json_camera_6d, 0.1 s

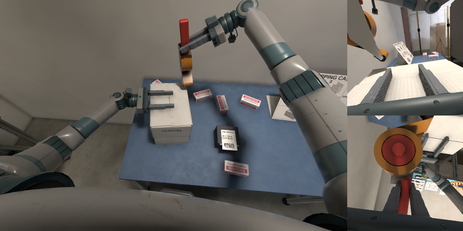R 38 -287 651, -88 31 37, 8 84 -53, 22. L -12 -82 775, 100 -4 7, 7 85 -53, 70. Base. Head 8 58. Camera 1626, 0 -53 -85
{"right": {"position": [0.038, -0.287, 0.651], "rotation": [0.478, 0.440, 0.760, 0.076, 0.842, -0.535], "gripper": 0.022}, "left": {"position": [-0.012, -0.082, 0.775], "rotation": [0.034, -0.529, -0.848, 0.068, 0.847, -0.527], "gripper": 0.070}, "base": [0.000, 0.000, 0.000], "head": [0.139, 1.011]}

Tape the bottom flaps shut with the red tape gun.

{"right": {"position": [-0.009, -0.305, 0.668], "rotation": [0.413, 0.410, 0.814, 0.075, 0.875, -0.479], "gripper": 0.012}, "left": {"position": [-0.013, -0.080, 0.778], "rotation": [0.040, -0.531, -0.847, 0.070, 0.847, -0.527], "gripper": 0.070}, "base": [0.000, 0.000, 0.000], "head": [0.138, 1.011]}
